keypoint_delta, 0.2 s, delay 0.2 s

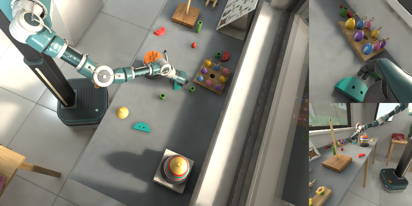R 185 1242 644, 1 100 1, 100 -1 0, 58, tips 15 10 124, 24 84 126, 6 83 125, -10 40 66, -21 39 60. Base. Camera 2061, 3 93 38, 100 -4 0

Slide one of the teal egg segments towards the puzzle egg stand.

R501502501t500500500i500500500m500500500r500500500l500500499 B500500500
